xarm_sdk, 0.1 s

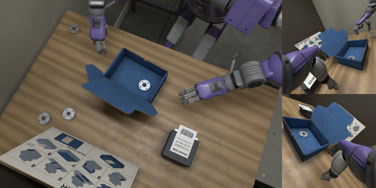R 429 -239 916, 2 1 -100, 84 54 2, 70, tips 15 4 124, 24 89 125, 7 90 126, -10 40 66. L 397 201 965, 12 -29 -95, -84 49 -25, 89, tips 15 5 124, 21 -99 125, 4 -99 125, -13 -99 122. Base. Camera 724 207 1792, -23 -19 -96, -61 79 -1
right.set_servo_cartesian([429.3, -239.3, 915.6, 179.0, 0.1, 122.4])
right.set_gripper_position(622)
right.move_thumb(14.6, 4.2, 124.4)
right.move_index(24.2, 89.3, 125.3)
right.move_middle(6.5, 89.6, 125.7)
right.move_ring(-9.9, 39.9, 66.2)
left.set_servo_cartesian([397.4, 200.9, 965.0, -165.1, -10.4, -123.1])
left.set_gripper_position(790)
left.move_thumb(14.7, 5.2, 124.1)
left.move_index(21.0, -99.0, 125.4)
left.move_middle(3.7, -99.1, 125.3)
left.move_ring(-12.9, -99.4, 121.6)
base.move(0.0, 0.0, 0.0)

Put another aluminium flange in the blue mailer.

right.set_servo_cartesian([423.2, -255.8, 912.6, 179.5, 0.2, 123.9])
right.set_gripper_position(624)
right.move_thumb(14.7, 4.4, 124.4)
right.move_index(24.2, 89.5, 125.3)
right.move_middle(6.5, 89.9, 125.7)
right.move_ring(-9.9, 39.9, 66.3)
left.set_servo_cartesian([397.5, 201.1, 964.9, -165.2, -10.4, -123.0])
left.set_gripper_position(789)
left.move_thumb(14.7, 5.5, 124.1)
left.move_index(20.9, -98.3, 124.9)
left.move_middle(3.7, -98.7, 125.1)
left.move_ring(-12.9, -99.6, 121.6)
